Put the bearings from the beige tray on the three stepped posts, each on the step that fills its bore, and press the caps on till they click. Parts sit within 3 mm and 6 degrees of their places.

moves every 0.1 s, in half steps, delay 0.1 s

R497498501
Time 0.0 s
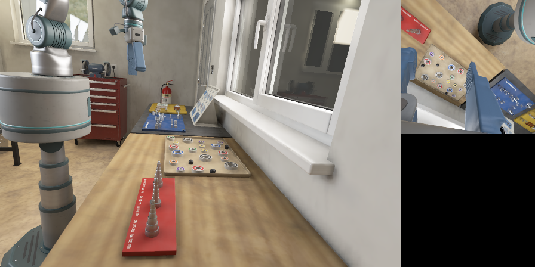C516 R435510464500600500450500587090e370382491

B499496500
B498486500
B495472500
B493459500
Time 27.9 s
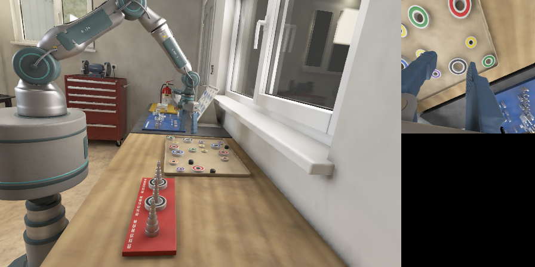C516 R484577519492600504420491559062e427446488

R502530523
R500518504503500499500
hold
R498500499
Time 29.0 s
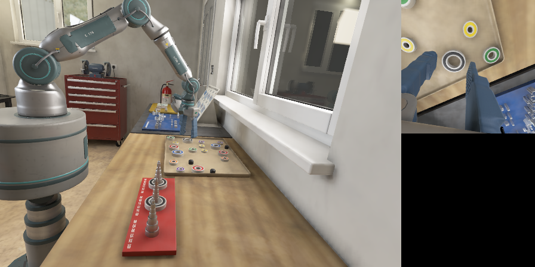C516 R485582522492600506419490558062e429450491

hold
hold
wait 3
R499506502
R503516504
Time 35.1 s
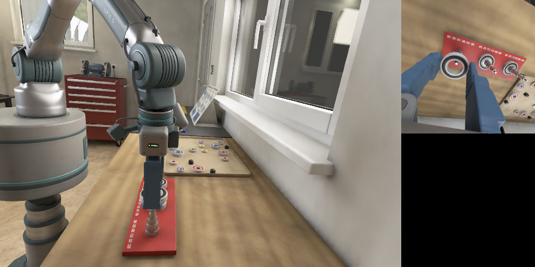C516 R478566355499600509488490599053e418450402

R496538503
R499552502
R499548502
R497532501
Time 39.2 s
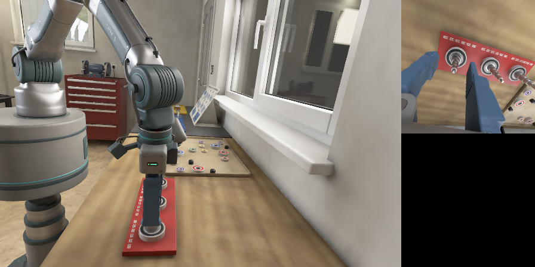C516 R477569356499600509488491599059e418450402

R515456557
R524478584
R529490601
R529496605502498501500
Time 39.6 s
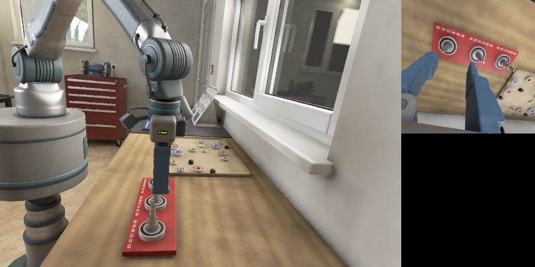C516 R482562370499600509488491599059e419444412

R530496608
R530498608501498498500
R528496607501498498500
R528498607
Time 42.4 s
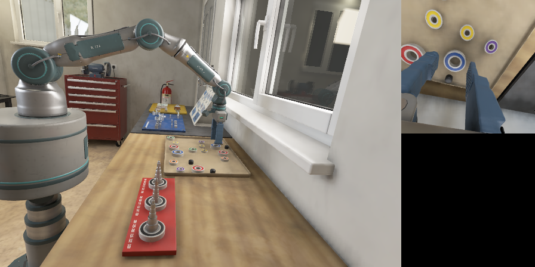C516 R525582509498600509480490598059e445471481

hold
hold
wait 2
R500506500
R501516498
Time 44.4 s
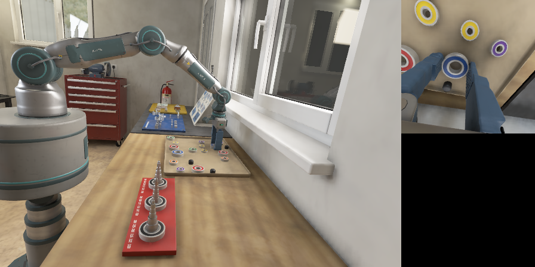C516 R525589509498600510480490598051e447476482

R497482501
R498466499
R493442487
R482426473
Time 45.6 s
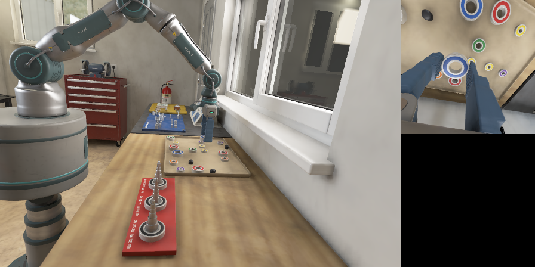C516 R508570475499600510483490598050e434446461

R450482405498504499500
R447482405
R447482405499502502500
R450482405499502502500
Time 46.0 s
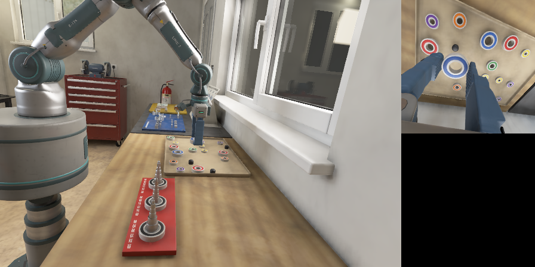C516 R497567454499600510484490598050e427438450

R451482403497504501500
R450482405
R450482405499502502500
R448484404499502502500
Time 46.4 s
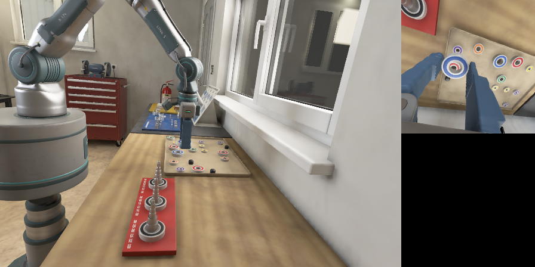C516 R487564433499600510487490599050e420433440

R450488405
R451492407498502499500
R458498420
R464504434
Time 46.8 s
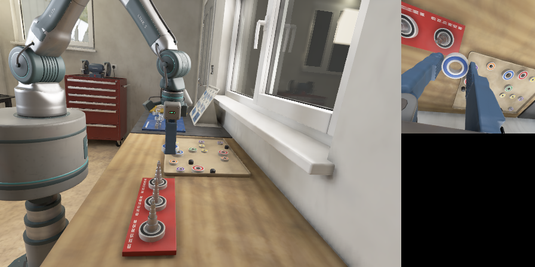C516 R476562413500599510488490599050e414431430

R478510459
R488512480
R495506493
hold
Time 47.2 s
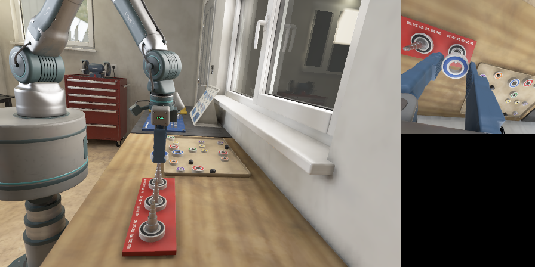C516 R472565405499600510488490599050e414432427

hold
hold
R497510501
R496524503
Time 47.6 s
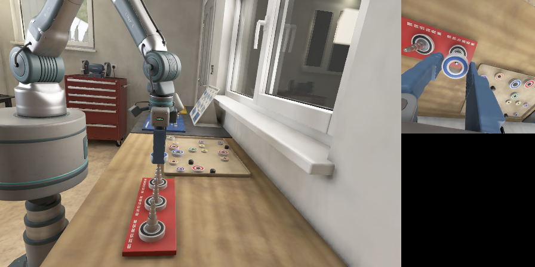C516 R472566405499600510488490599050e415432427

R498546504
R499558502
R497552501
R496534500
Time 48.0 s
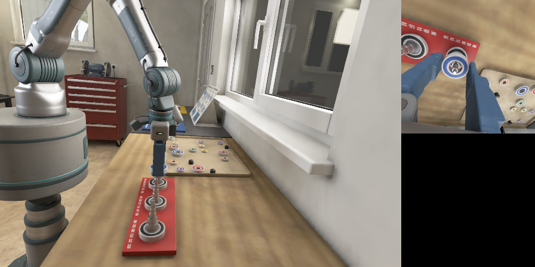C516 R473577405499600510488490599050e421438424

R496520500
R497516501
R498516499
R497514501
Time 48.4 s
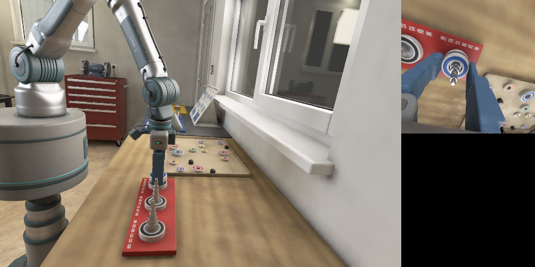C516 R472582405499600510488490599050e423441423

R497508501
hold
hold
R497498501500500500515
R497498501500500500506
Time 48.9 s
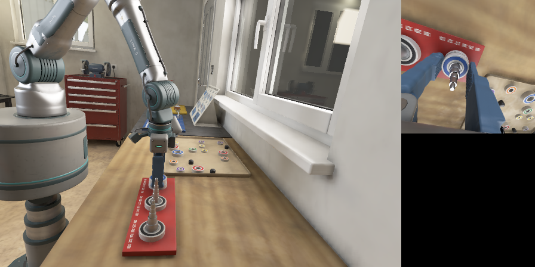C516 R472583405499600510488490599050e423442423

hold
hold
hold
hold
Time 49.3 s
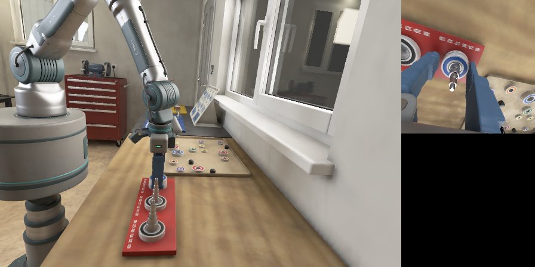C516 R472584405499600510488490599056e424442423

R497490501
R497476501
R497452501
R497426501
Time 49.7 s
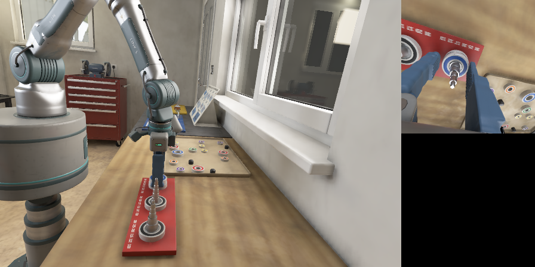C516 R472580405499600510488490599056e421439424

R500416504
R504424509
R518444527499496502500
R537466555499490502500
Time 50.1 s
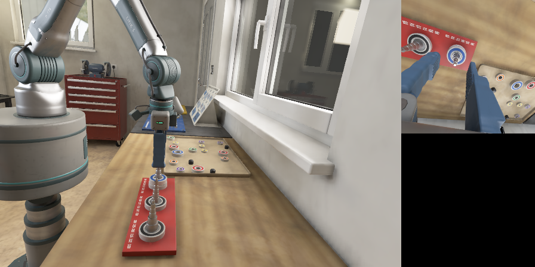C516 R473564406499600509488491599056e414431429

R551486576500486500500
R557498586502482501500
R558506588502478501500
R559510587501476498500
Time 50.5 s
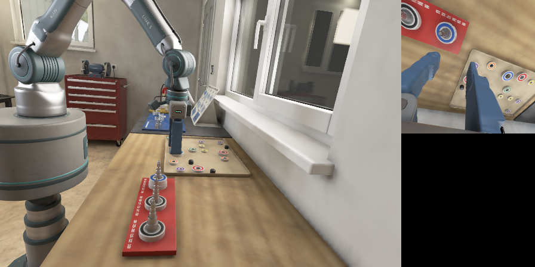C516 R485562423497600509477491597056e421434438

R558512588501476498500
R558514588501478498500
R559516587501478498500
R559514587503478499500
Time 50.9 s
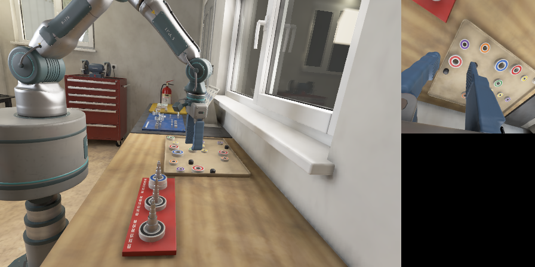C516 R498566441495600508460491591056e430441447

R559514587503478499500
R558514588501478498500
R558514588501476498500
R558514588501476498500
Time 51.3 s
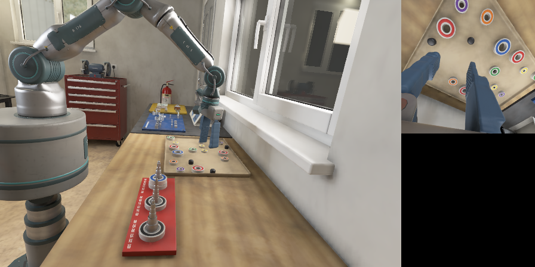C516 R512569460494600507445491583056e439452457

R557518586501478498500
R556520583501480498500
R548526572501486498500
R537536555501492498500
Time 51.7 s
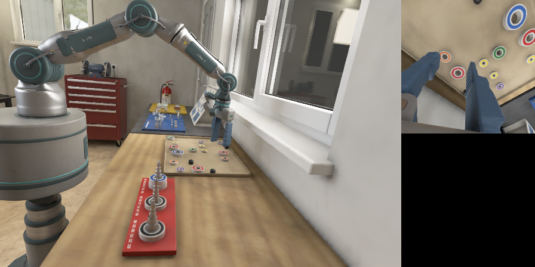C516 R525574479493600506433490573056e446467467

R520536535
R508528515
R502516505502500496500
hold
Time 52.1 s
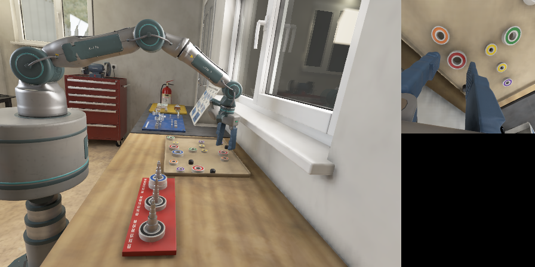C516 R529581485493600506431491572056e449474469

hold
hold
hold
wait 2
R496506500500500500497
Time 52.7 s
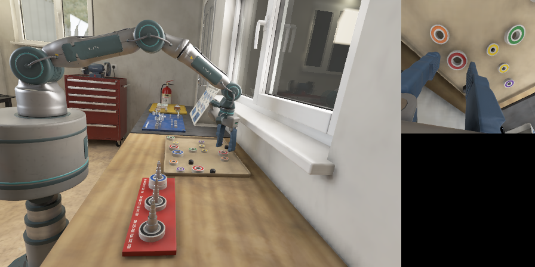C516 R529582485494600507431491571056e449474469

R496516500
R496526500
R496528498
R496522500
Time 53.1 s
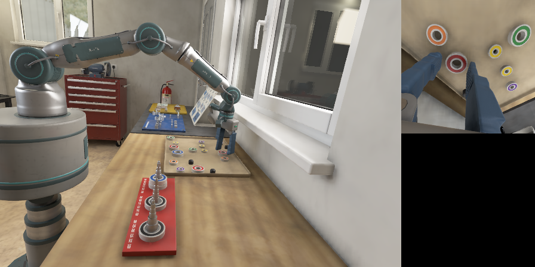C516 R529587485493600507431491571053e450477469

R496512500
hold
hold
hold
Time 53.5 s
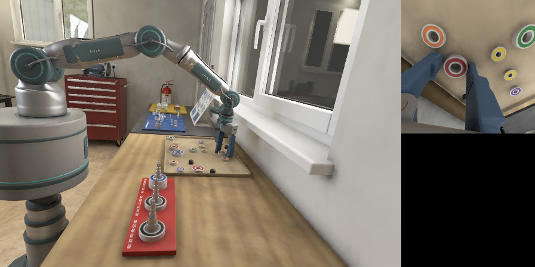C516 R529589485493600507431491571053e450478469

R497498501500500500460
R497498501500500500460
R497496501500500500460
R497496501500500500490
R497488501500500500490
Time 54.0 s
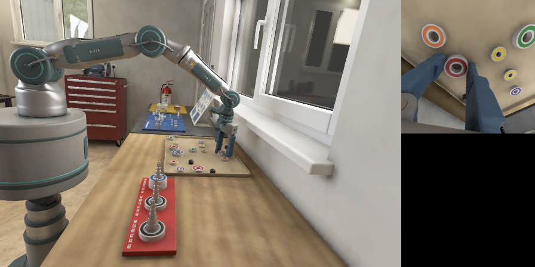C516 R529589485493600507431490571046e450479469

R497474501500500500490
R495452493
R488430480500502500500
R475426458500506500500
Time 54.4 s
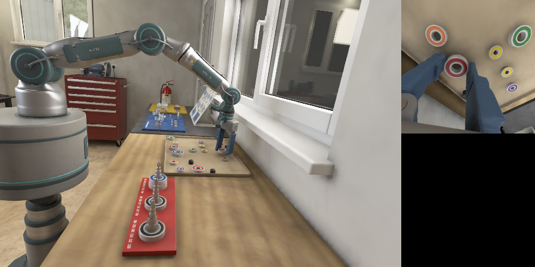C516 R528582484493600507431490572046e448472468

R461444431500512500500
R454464411500516500500
R450474405500518500500
R448478404499520502500
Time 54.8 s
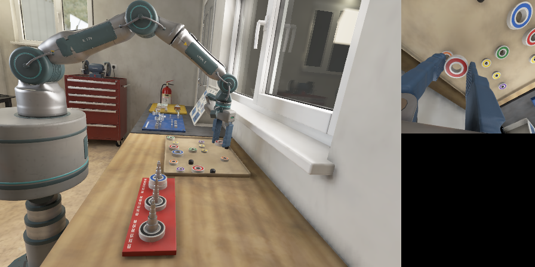C516 R520572468494600508438490578046e442457458

R447478405497520501500
R450478405497520501500
R448478404499518502500
R448478404499518502500
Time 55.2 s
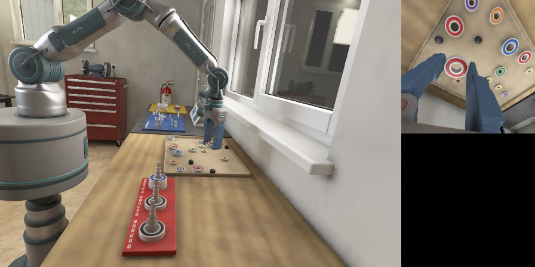C516 R510568447495600509450490586046e435447447

R448478404498520499500
R448478404498520499500
R448478404499520502500
R448482404499520502500
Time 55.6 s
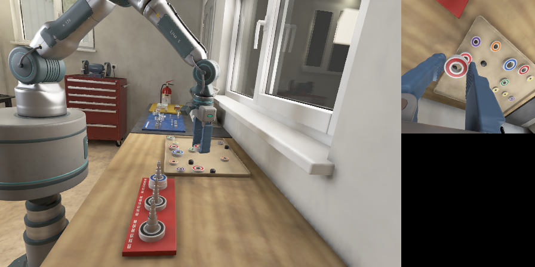C516 R499564426497600509463490593046e427440437

R448486404499518502500
R449488402498518499500
R447492401497520501500
R448494404499518502500
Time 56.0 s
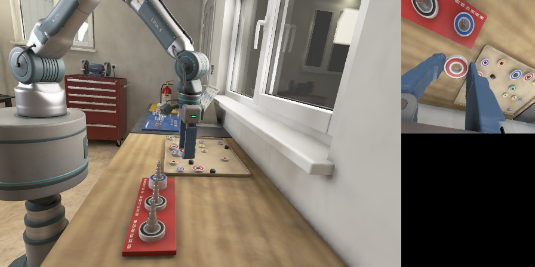C516 R488562405498599510477490597046e421437426

R448496404499516502500
R452500410498512499500
R460506425498506499500
R470512449
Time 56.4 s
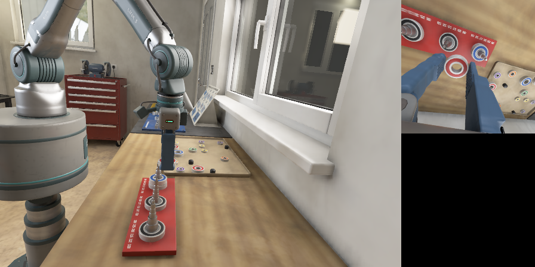C516 R478562385499599510488490599046e416438416

R484516474
R493514492
hold
hold
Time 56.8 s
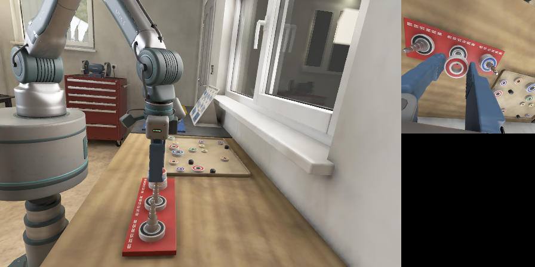C516 R475566379499600510488490599046e416440414

hold
R497508501
R497524501
R497544501
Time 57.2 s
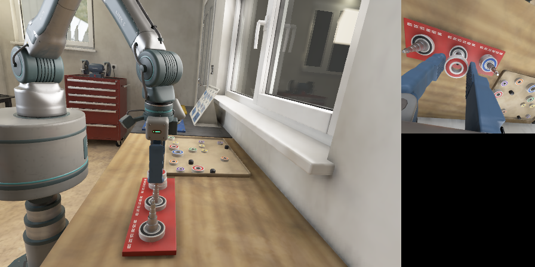C516 R475568379499600510488490599046e417441413

R497554501
R497548501
R497534501498502499500
R496522503
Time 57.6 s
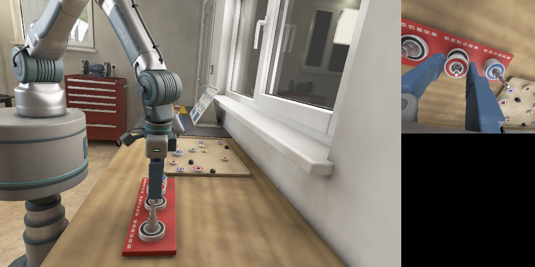C516 R475578379499600510488490599046e421447411

R497516501
R497514501
R497514501
hold
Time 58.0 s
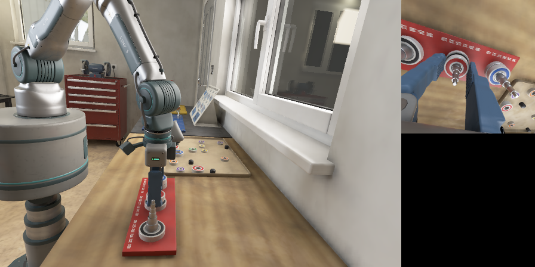C516 R475583380499600509489491599046e423449410

hold
hold
R497498501500500500514
R497498501500500500512
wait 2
